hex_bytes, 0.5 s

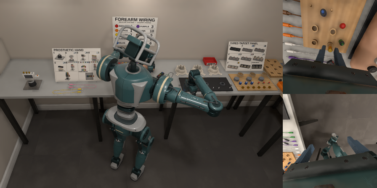R 424 1098 1110, 0 100 0, 30 0 -95, 110. L 153 1258 1536, 0 100 0, -5 0 100, 28. Base. Camera 2120, 4 71 71, 100 -6 0

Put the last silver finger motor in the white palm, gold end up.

8008008008008008000007FA7FE848800800800BF7800800800
